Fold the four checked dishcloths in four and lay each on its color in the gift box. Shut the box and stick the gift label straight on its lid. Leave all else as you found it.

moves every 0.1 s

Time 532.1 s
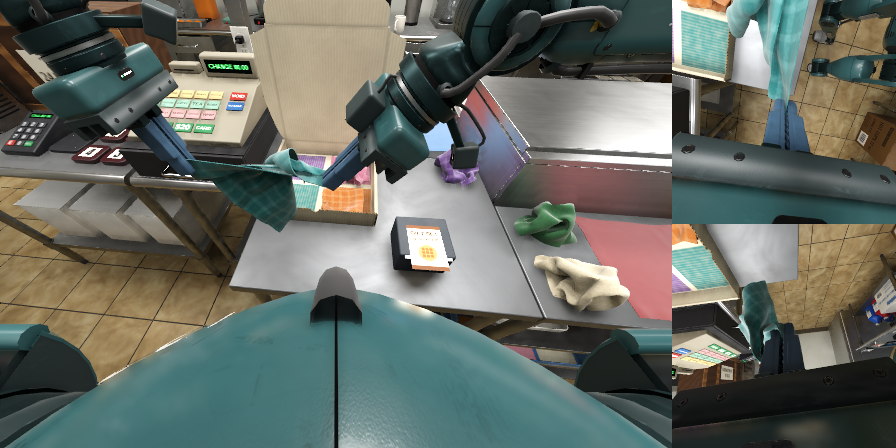C552 R498553309437578505498505400002e605507290 L448552315522598498490500401002e377513272 E500552

R505501500494509500500e500482489
hold
hold
hold
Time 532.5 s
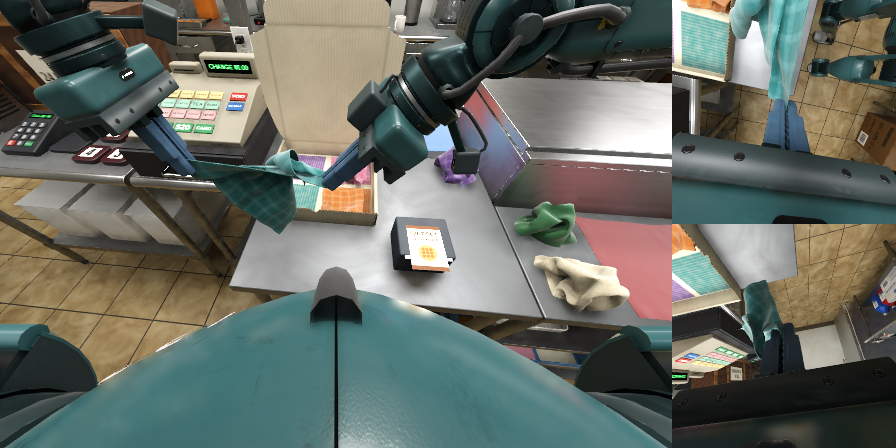C552 R497552309436577506491500400002e605503287 L448552315522597498490500401002e377513272 E500552

hold
hold
hold
hold
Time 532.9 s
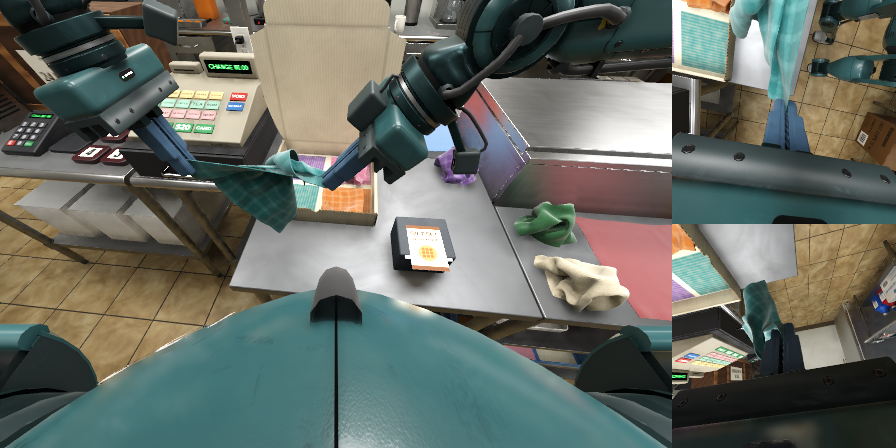C552 R497552309436577506491500400002e605503287 L448552315522597498490500401002e377513272 E500552

hold
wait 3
R501502501
R496502501e490487500
R493502501e487483500
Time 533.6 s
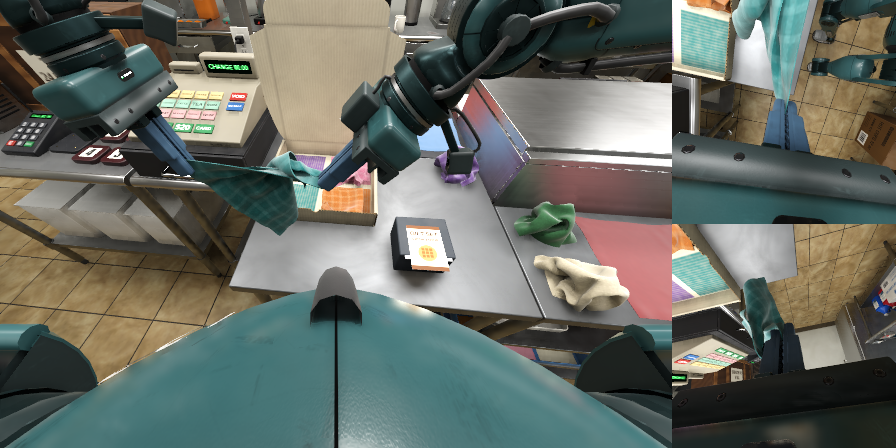C552 R496553309437577506491500400002e603501288 L448552315522598498490500401002e377514272 E500552

R492501501500501498500e487485500
R495500501
hold
R500500500
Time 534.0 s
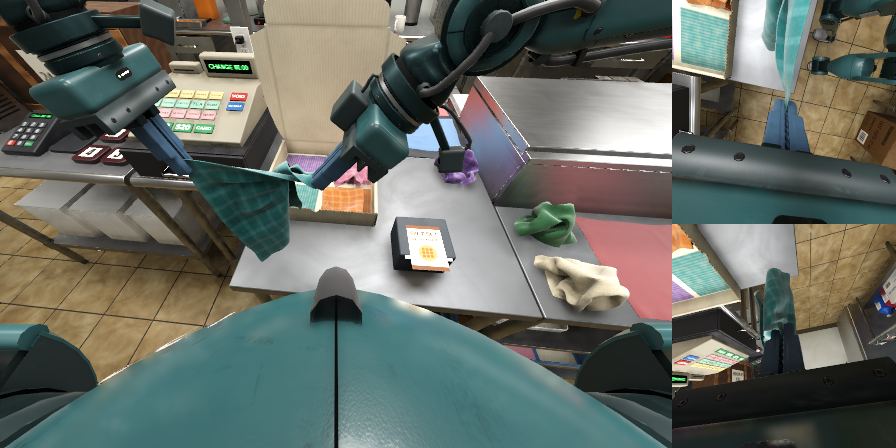C552 R494553310438578506490500400002e599498288 L447552315521598498490500400002e377514272 E500552

hold
hold
hold
hold
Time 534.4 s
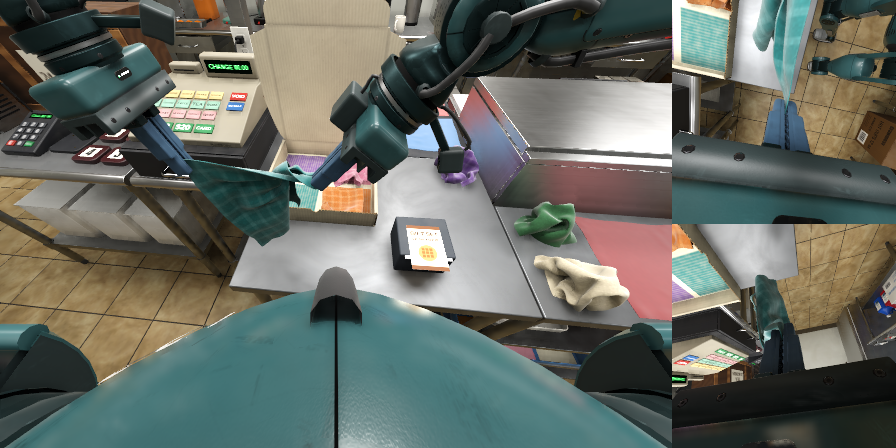C552 R494553310438578506490500400002e599498288 L447552315521598498490500400002e377514272 E500552

hold
hold
hold
hold
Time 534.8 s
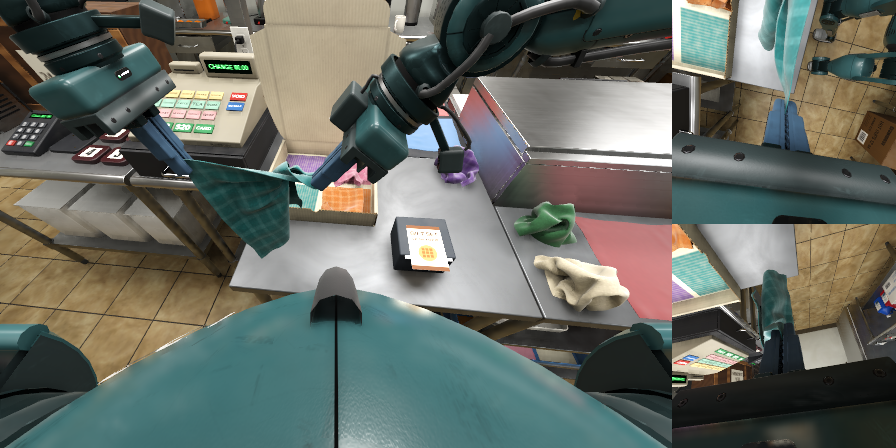C552 R494553310438578506490500400002e599498288 L447552315521598498490500400002e377514272 E500552

hold
hold
hold
hold
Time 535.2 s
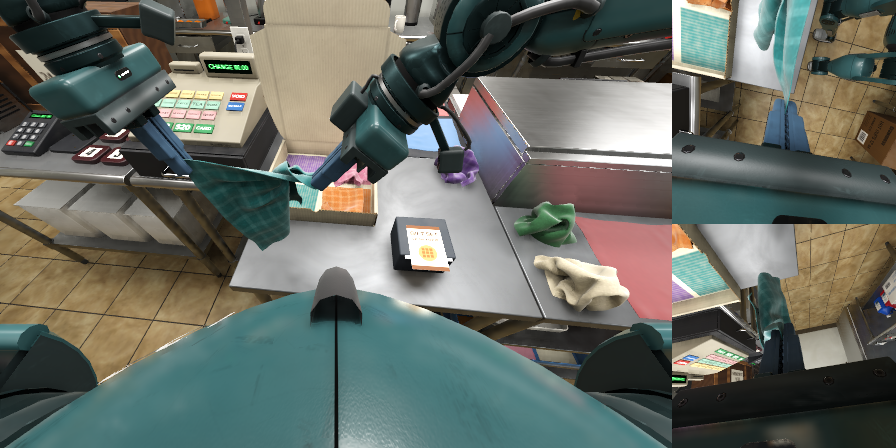C552 R494553310438578506490500400002e599498288 L447552315521598498490500400002e377514272 E500552

hold
hold
hold
hold
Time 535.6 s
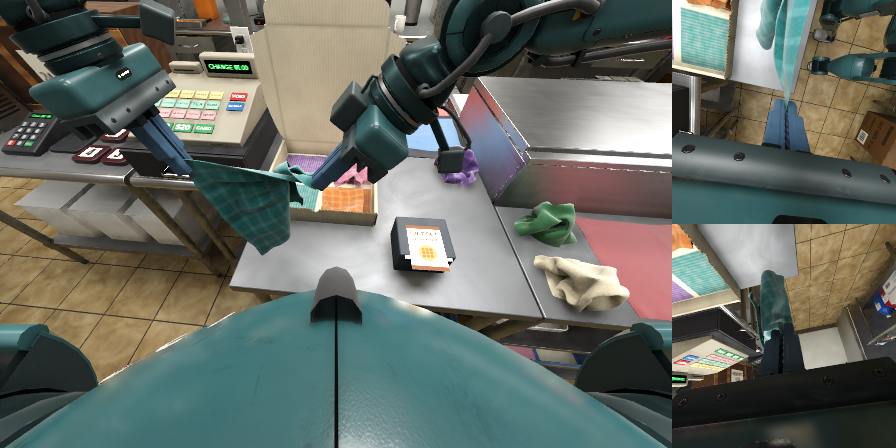C552 R494553310438578506490500400002e599498288 L447552315521598498490500400002e377514272 E500552

hold
hold
hold
R499505502500499501500 L504493506503499504500
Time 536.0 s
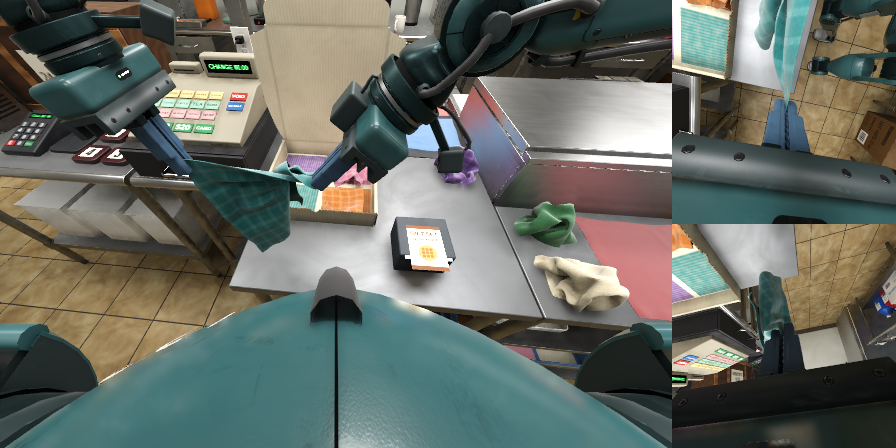C552 R494553310438578506490500400002e599498288 L447552315521598498490500400002e377514272 E500552

R499510504500498503500e501506503 L509486511506498508500
R499513506500497504500e502507504 L511483514507498509500
R499513506500497505500e502508504 L510483514508498509500
R498512506500498504500e503510505 L510484515508498509500
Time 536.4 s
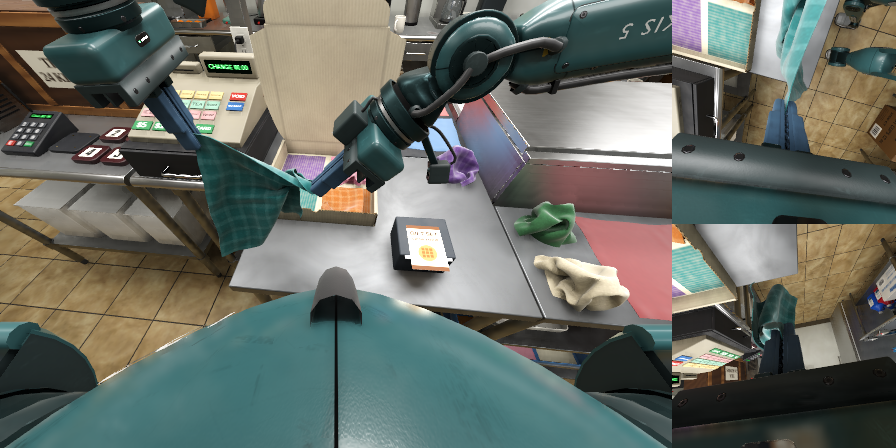C552 R493559312433574503495500400002e600501290 L452544321507599510493511401002e384506277 E500552

R499511505501498504500 L511484516508498509500
R499511506501497504500 L511484515508498509500
R499512506500497504500 L511484514509497509500e522479507
R496513507500497504500 L514484515509496509500e526477508
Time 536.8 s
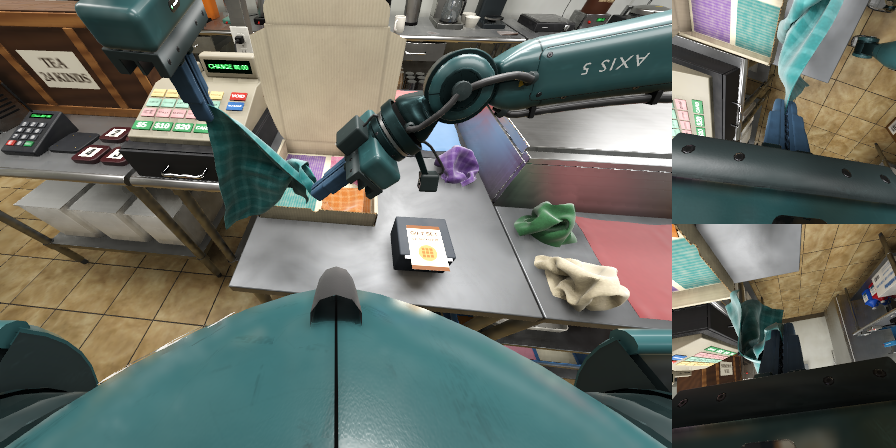C552 R492563315428570501499500400002e601507293 L457537328493597522494522403002e393497282 E500552

R494514508500496505500 L518485517510495510500
R493515510499496505500 L520486518511494511500
R493516511499496505500 L521486518511493511500
R493517510499496505500 L521486517511493510500
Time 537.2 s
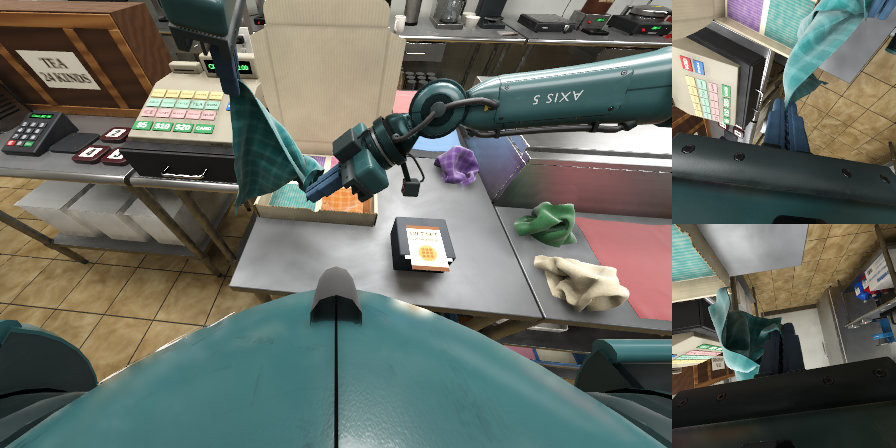C552 R489569319423564497504501400002e601518297 L465532334477591533498534406002e408488287 E500552

R494516508499497504500 L521487516510494509500
R497512504499498502500 L513490510507497506500
L504495503503499502500
hold
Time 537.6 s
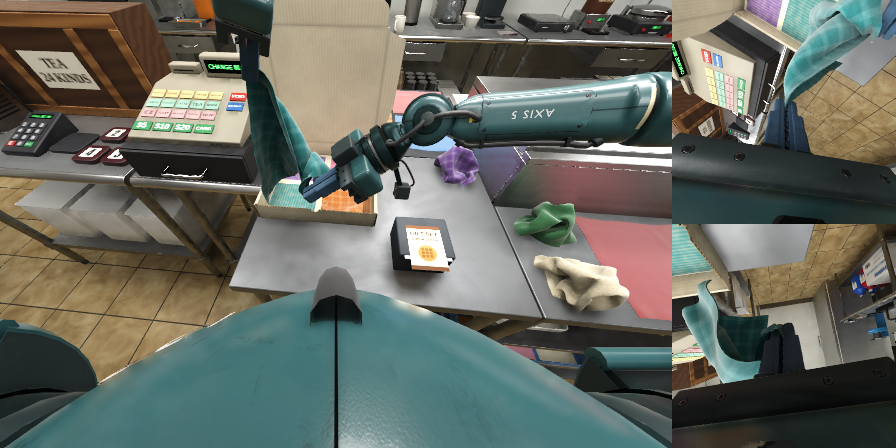C552 R487572322420559495507501400002e600525299 L471530338467585540499542409002e419484289 E500552

hold
hold
R501505498499499498528
hold
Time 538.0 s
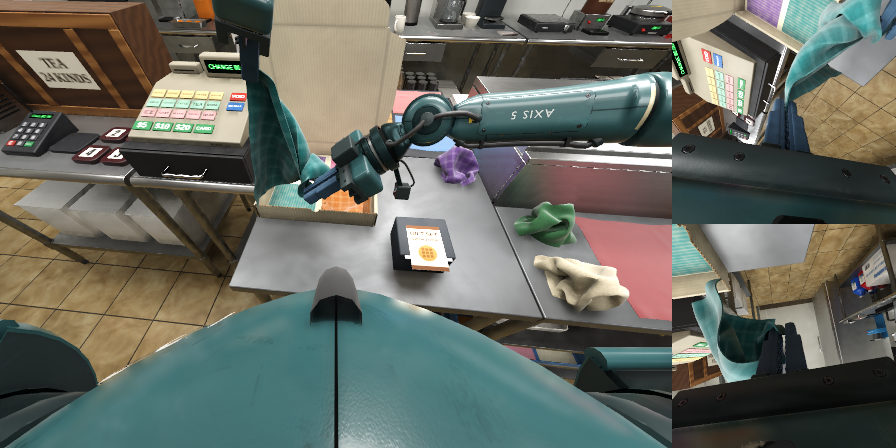C552 R488573322420560495508501400010e600525299 L470529339467585540500543410002e419484289 E500552

hold
hold
R500499500 L500500500
hold
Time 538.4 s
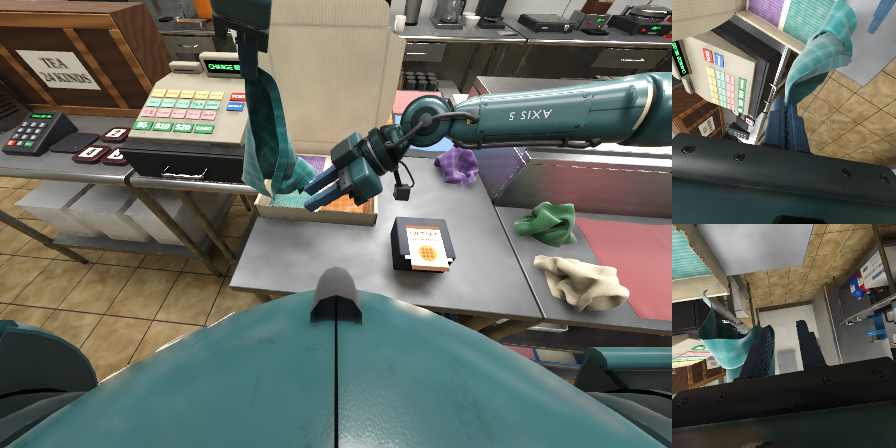C552 R488573321421561494508501400030e600525300 L470529339467585540500543410002e419484289 E500552

hold
hold
hold
R507496500506495500500
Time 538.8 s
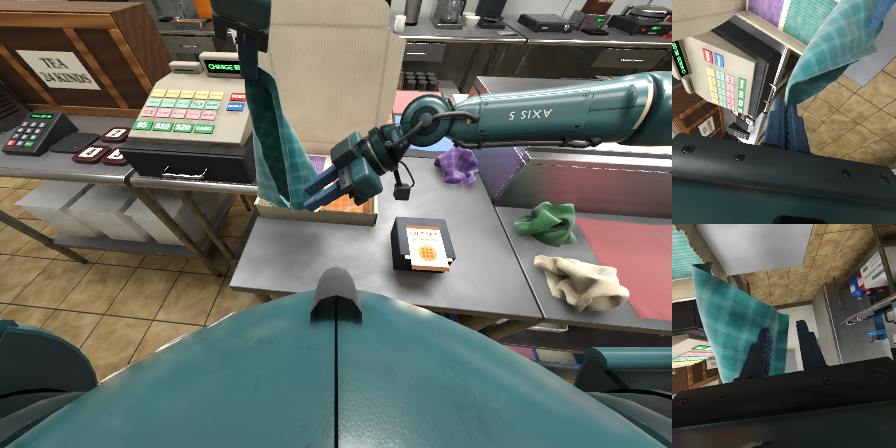C552 R488573321421561494509501400030e600525300 L470529339467585540500542409002e419484289 E500552

R515492500512490501500
R519491499515489501500
R518492499515488501500
R517492500515488501500
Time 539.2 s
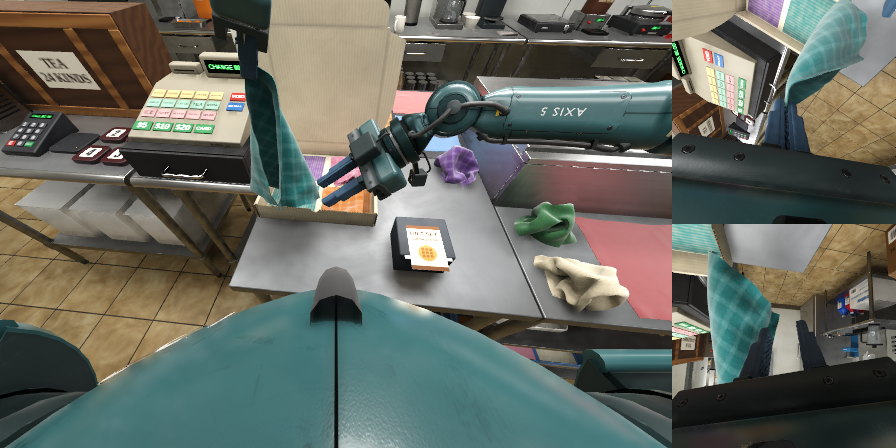C552 R496569321421561494526523406030e606527295 L470529339467585540500542409002e419484289 E500552

R516493500515488501500
R511496500515490502500
R506501500515491502500 L500500500
R504503501516491501500
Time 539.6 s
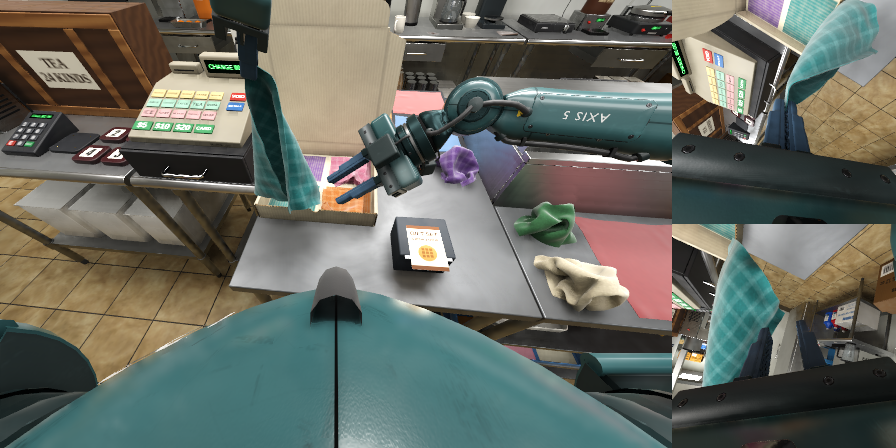C552 R500568321421561496538545419030e611530292 L470529339467585540500542409002e419484289 E500552

R503503501516492501500
R503503501515492502500
R503503501515492502500
R503502502516492502500
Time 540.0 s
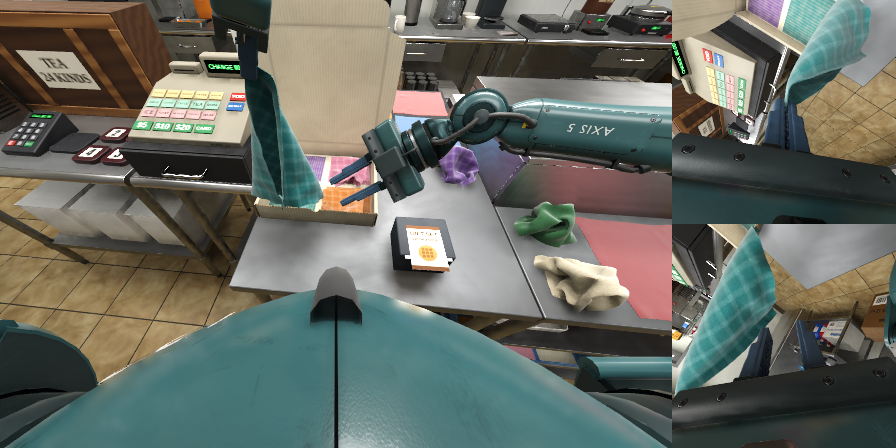C552 R501569322419559500546563437030e613533290 L470529339467585540500542409002e419484289 E500552

R503502502516492501500
R503502501516491501500
R503503501515491502500
R503503501515492502500
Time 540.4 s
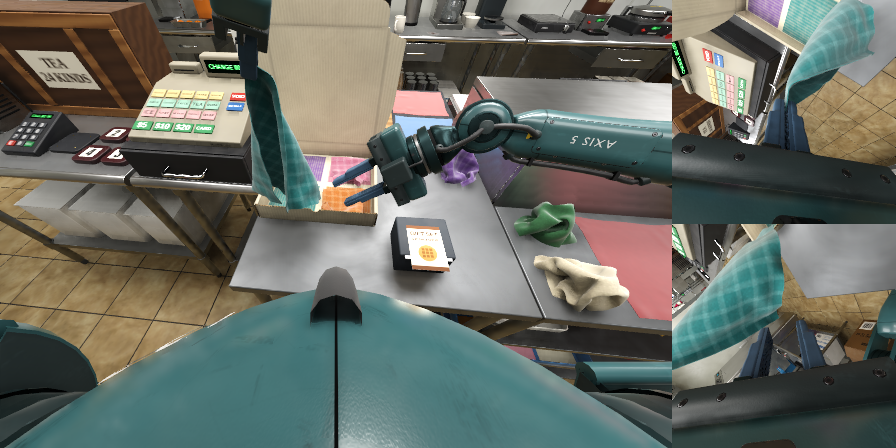C552 R502570322418557503551575458030e615536288 L470529339467585540500542409002e419484289 E500552

R503503501516492502500
R503502501516492502500
R503503500515492501500
R503503501515492501500
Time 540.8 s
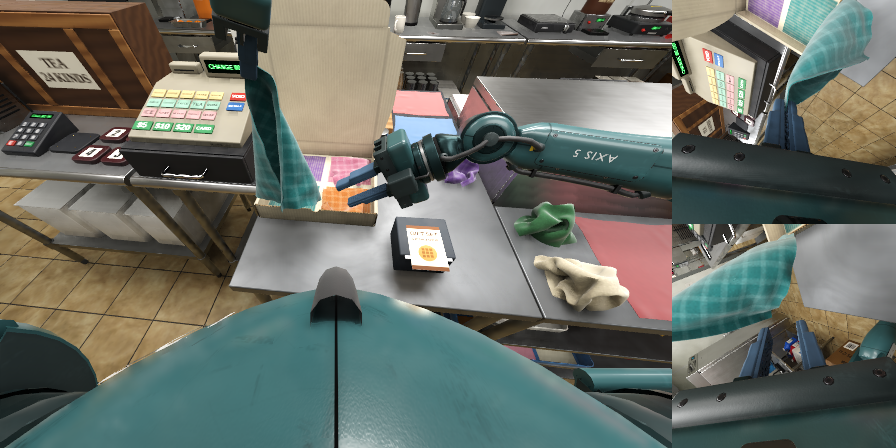C552 R504572323416554507553584486030e617539286 L470529339467585540500542409002e419484289 E500552

R503502501516492502500
R503503501516492502500
R503503501516492501500
R501503502517494501500 L500501500498499500500
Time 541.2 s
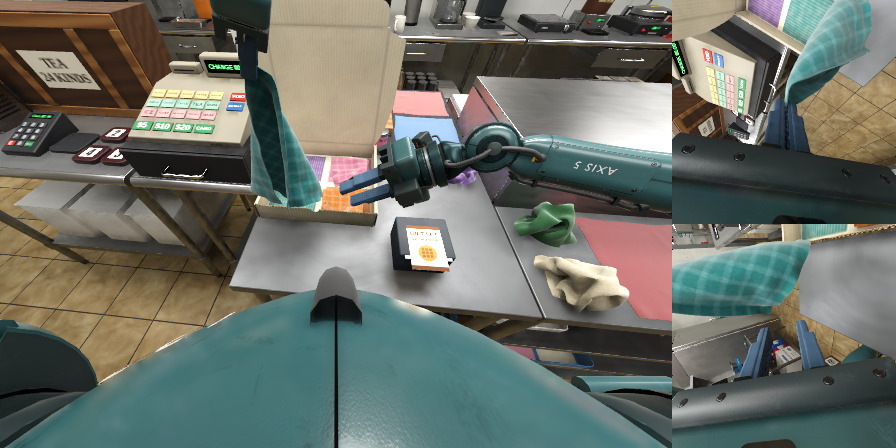C552 R505573323414550509551585514030e618543283 L470529339467586540500542409002e419484289 E500552

R500504502518498501500 L499502499495499501500
R499504502518499500500 L499502499494499501500
R499504502518500500500 L499502499494498501500
R499503502518500501500e503498496 L499502499494498501500e507498500
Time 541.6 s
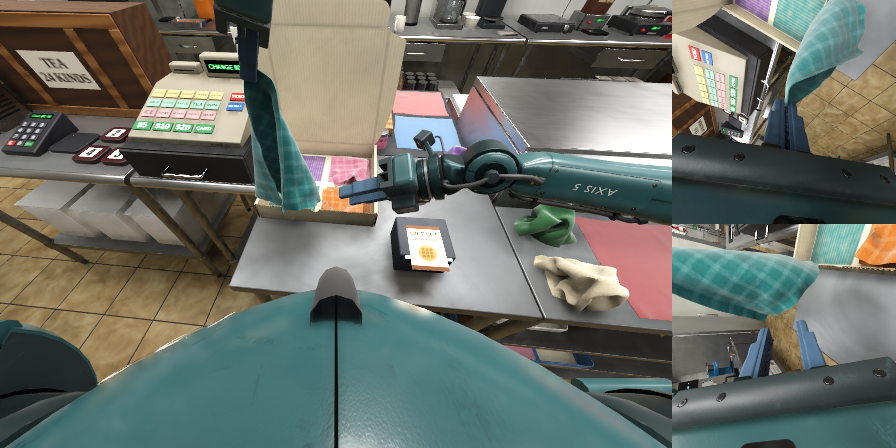C552 R505574324414546522550578537030e620544281 L470530338465588531501534406002e420485290 E500552

R499503502518499501500 L500502499494499501500
R500503502519499500500 L500501498494499501500e507495498
R500503502519500500500 L499501499494499501500
R500503502519500500500 L499501499495499501500e508496499
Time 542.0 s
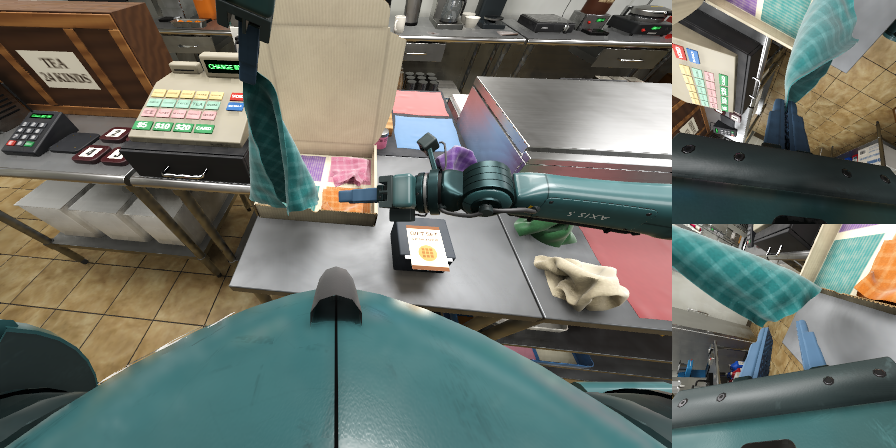C552 R505576325413539531550566556030e621545279 L470530338463590524502527404002e423483290 E500552

R499503502518499501500 L499502499494499501500
R499503502518499501500 L500501499494498501500e508496499
R499503502519500500500 L500502499494498501500
R500503502519500500500 L500501499495499501500
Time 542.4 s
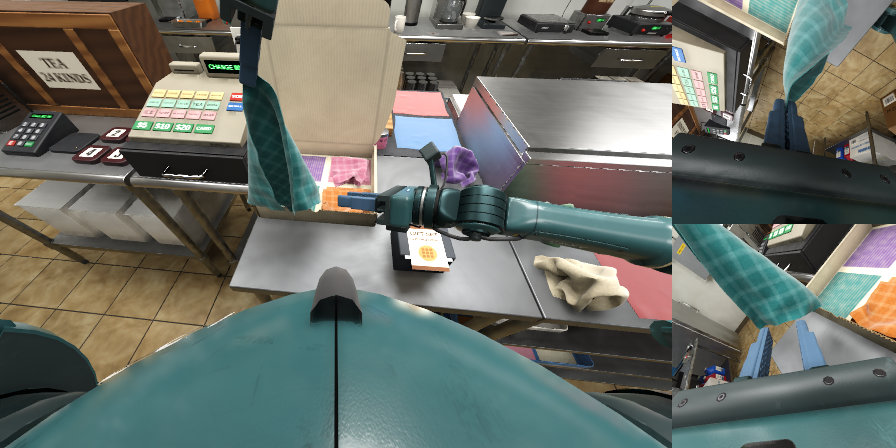C552 R504577326413527541549546574030e621555276 L469531337461591514504517402002e427482290 E500552

R499503501519499501500 L499502499494499501500e506501502
R499502501519499501500e496532485 L499502499494499501500
R499502502519500500500 L500501498494499501500e508499500
R500502502519500500500e494529484 L499502498494499501500
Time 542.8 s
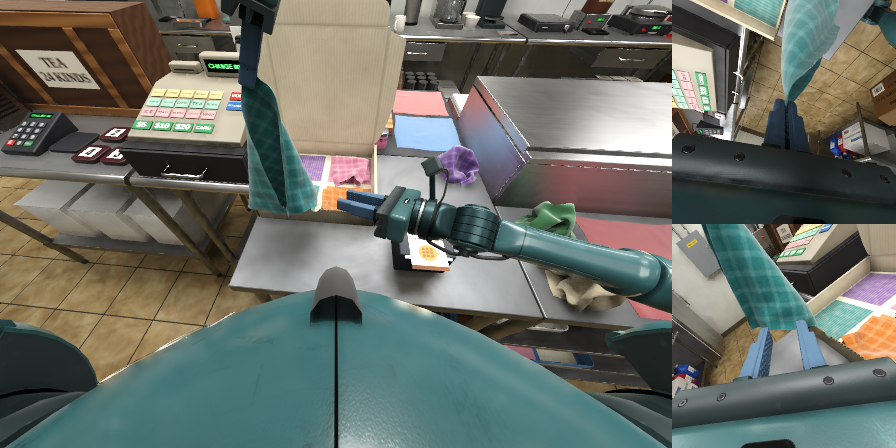C552 R504578326412514546548523585030e620568270 L469531337460591506506508401002e429482291 E500552

R499502501519499501500 L499501499494498501500e508498501
R499503501518499501500 L499502499494498501500
R499502501517500501500 L500501498495499501500
R500501500511500500500 L499502499497500501500
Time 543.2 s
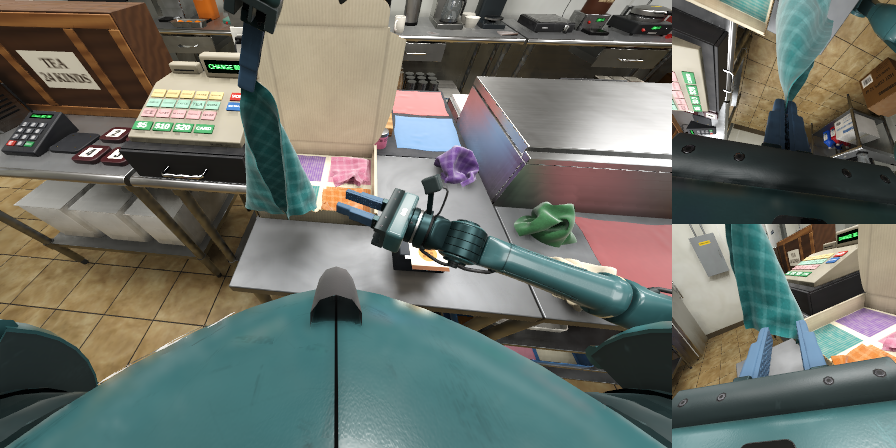C552 R503579326412501547547501588030e617577264 L469533336458591498507501400002e432482291 E500552

hold
hold
hold
hold
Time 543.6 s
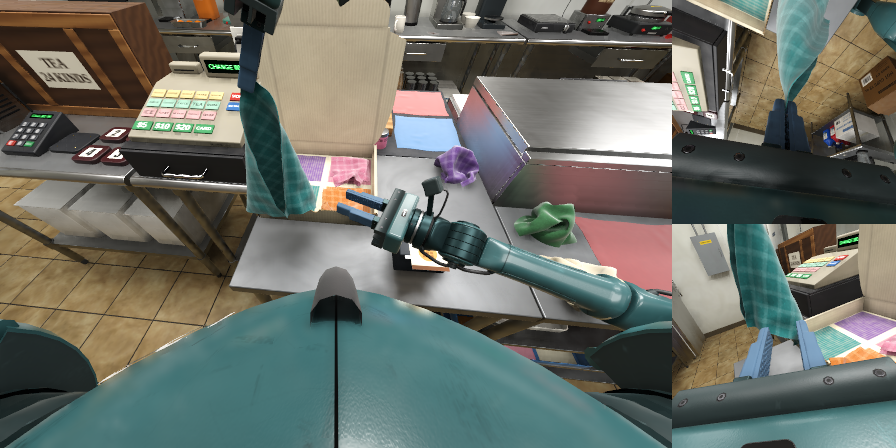C552 R504579326412501547547499588030e617578263 L469533336458591497507501400002e432483292 E500552

hold
hold
hold
hold
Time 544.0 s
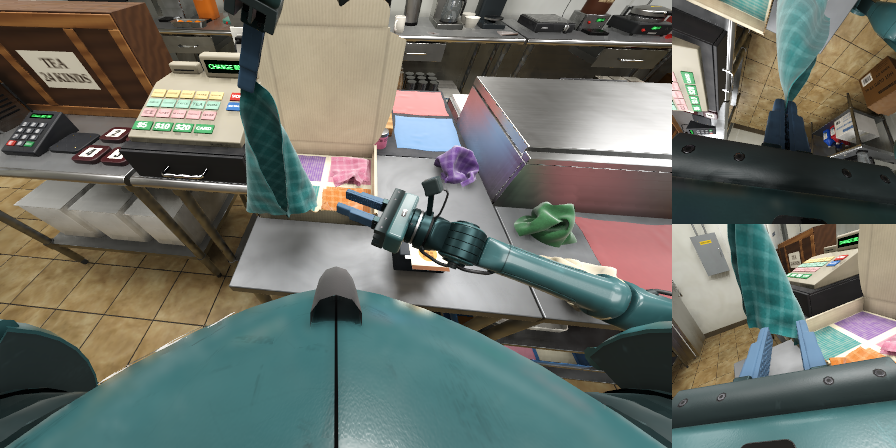C552 R504579326412501547547500588030e617578264 L469533336458591497507501400002e432483292 E500552

hold
hold
hold
hold
hold
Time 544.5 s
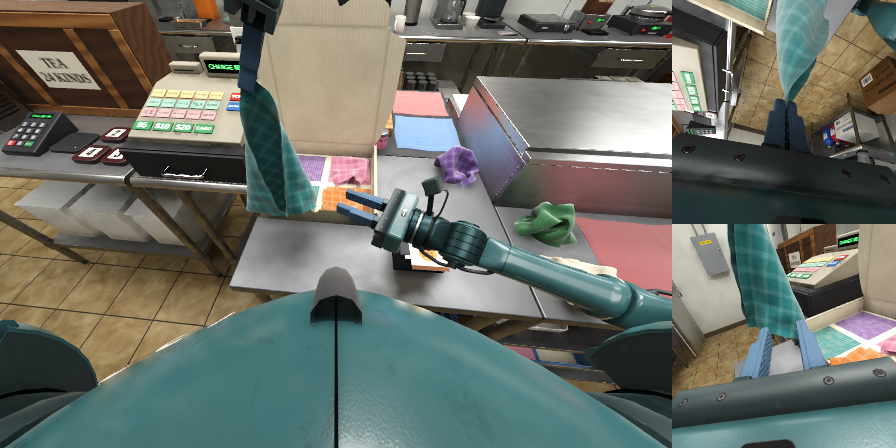C552 R504579326412501547547500588030e617578264 L469533336458591497507501400002e432483292 E500552

hold
hold
hold
hold
hold
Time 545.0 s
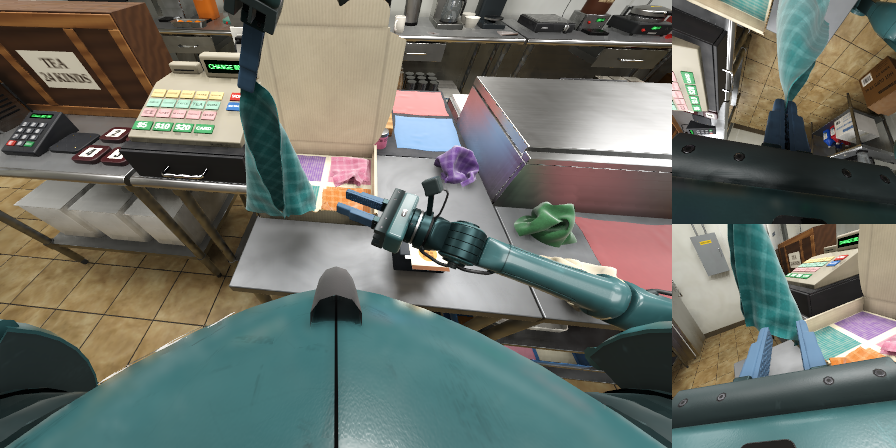C552 R504579326412501547547500588030e617578264 L469533336458591497507501400002e432483292 E500552

R500500500500499500503 L501499500499493499500
R501500500500498500500 L501498499499486498500
R501500500500497500500 L501498500499484498500
R501500500500496500500 L502498500499484498500
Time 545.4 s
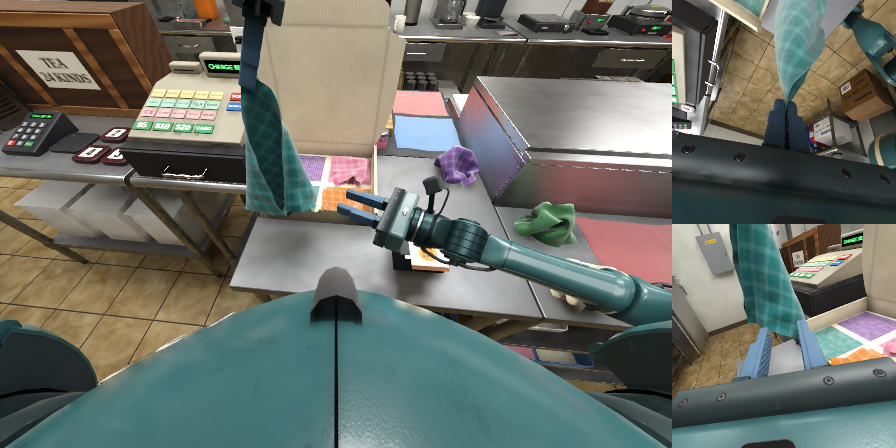C552 R504579326410501545545500590031e618575265 L469532336461592490523499403002e433483293 E500552

R501500500500497500497 L502498500499484498500
R501501500500497500500 L502499500499484498500
R501501500500497500500 L502498500500484498500
R501500501500497500500e503486509 L502498501500484498500
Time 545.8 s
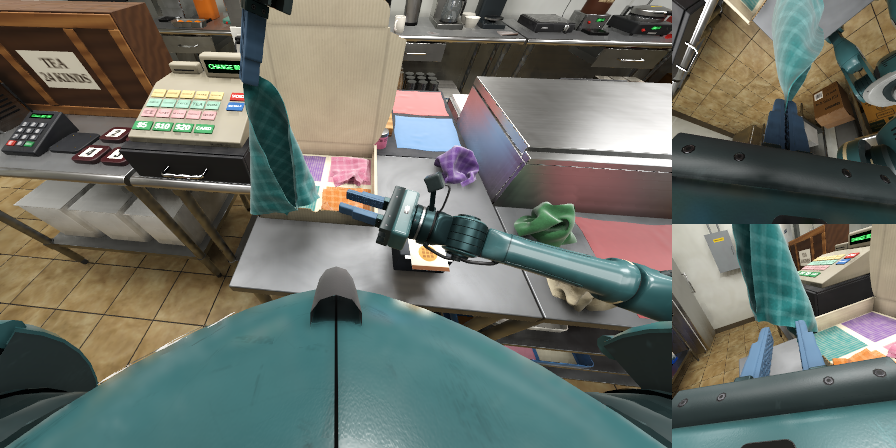C552 R504579326408501540540500592028e619571268 L470531336469593479549497413002e434485294 E500552

R501500500500497500500 L503498501499484498500
R501500501500497500500 L503499500499484498500
R501500500500497500500 L502499500499484498500
R501500500500497500500 L502498501499485498500
